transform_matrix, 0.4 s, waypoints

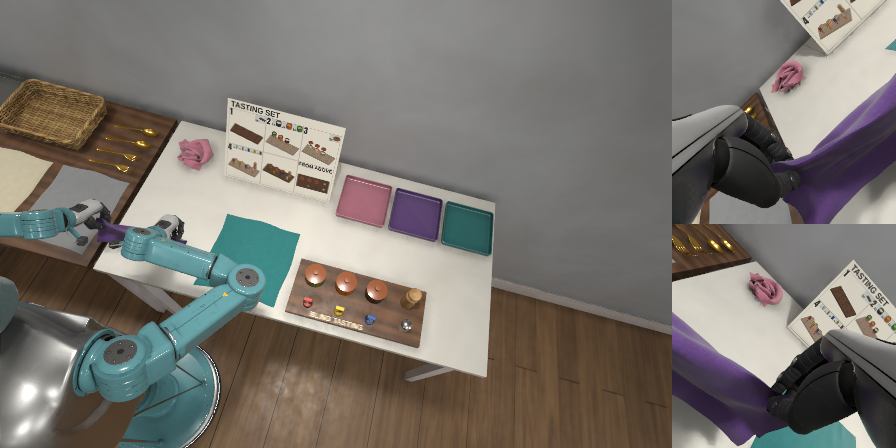R 434 -108 981, 1 0 -100, 100 -5 1, 0, tips 16 42 122, 20 56 125, 4 55 123. L 432 112 980, 1 0 -100, -100 5 -1, 0, tips 16 -43 122, 21 -57 125, 5 -54 123. Base. Camera 36 -581 2051, 46 0 -89, 18 -98 10
right matrix: 0.046 0.999 0.009 0.434 0.999 -0.046 -0.002 -0.108 -0.002 0.010 -1.000 0.981; gripper: 0.000; thumb: 0.016 0.042 0.122; index: 0.020 0.056 0.125; middle: 0.004 0.055 0.123
left matrix: -0.046 -0.999 0.011 0.432 -0.999 0.046 0.002 0.112 -0.002 -0.011 -1.000 0.980; gripper: 0.000; thumb: 0.016 -0.043 0.122; index: 0.021 -0.057 0.125; middle: 0.005 -0.054 0.123
base: 0.000 0.000 0.000

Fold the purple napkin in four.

right matrix: 0.047 0.999 0.012 0.470 0.999 -0.047 -0.003 -0.111 -0.002 0.012 -1.000 0.940; thumb: 0.018 0.058 0.115; index: 0.020 0.043 0.119; middle: 0.004 0.052 0.122
left matrix: -0.046 -0.999 0.010 0.468 -0.999 0.046 0.003 0.110 -0.004 -0.010 -1.000 0.939; thumb: 0.018 -0.059 0.115; index: 0.020 -0.044 0.119; middle: 0.005 -0.050 0.121
